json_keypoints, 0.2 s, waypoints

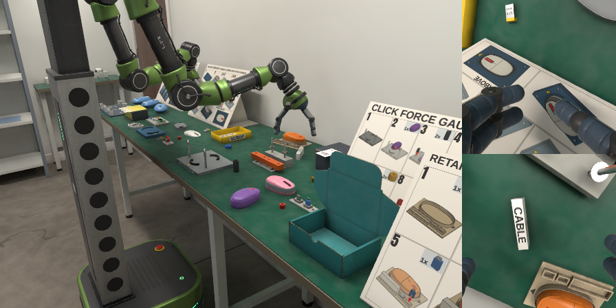R 573 -372 93, 0 0 -100, -60 80 0, 120, tips 0 -69 145, 12 68 147, -12 68 147. L 508 282 132, 13 -46 -88, -23 85 -48, 28, tips 0 23 145, 12 -22 146, -12 -22 146. Base. Camera -295 -1385 505, 47 81 -35, 85 -52 -5
{"right": {"points": [573.4, -371.3, 213.2, 615.6, -427.8, 93.5, 531.3, -315.7, 93.0], "thumb": [0.0, -69.2, 145.4], "index": [11.5, 68.2, 146.7], "middle": [-11.5, 68.2, 146.7]}, "left": {"points": [492.0, 337.4, 236.8, 502.5, 302.2, 120.1, 513.3, 261.7, 143.1], "thumb": [0.0, 22.9, 145.0], "index": [11.5, -22.0, 146.4], "middle": [-11.5, -22.0, 146.4]}, "base": [0.0, 0.0, 0.000]}

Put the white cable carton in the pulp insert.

{"right": {"points": [576.9, -376.7, 205.5, 613.9, -426.4, 85.7, 540.1, -328.0, 85.3], "thumb": [0.0, -58.6, 145.3], "index": [11.5, 58.2, 146.7], "middle": [-11.5, 58.2, 146.7]}, "left": {"points": [491.9, 337.5, 236.8, 502.3, 302.3, 120.0, 513.1, 261.7, 143.1], "thumb": [0.0, 23.1, 145.0], "index": [11.5, -22.3, 146.5], "middle": [-11.5, -22.3, 146.5]}, "base": [0.1, 0.1, 0.000]}
